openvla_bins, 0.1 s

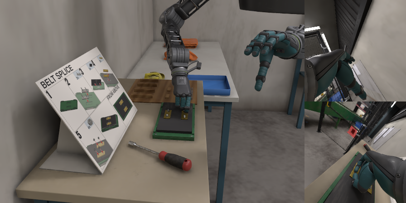R 124 41 1055, 2 95 32, 0 32 -95, 0, tips 17 36 106, 19 56 109, 7 45 63, -10 43 55. L 227 -71 609, -53 78 -33, 40 58 71, 96, tips 15 12 123, 21 -106 124, 4 -106 125, -13 -107 122. Base. Camera 479, -2 -92 -39

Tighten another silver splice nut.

127 128 128 129 162 140 0 128 128 128 128 128 128 128 128 128 128 128 128 128 128 128 128 128 128 255 128 128 128 128 128 128 128 128 128 128 128 128 128 128 128
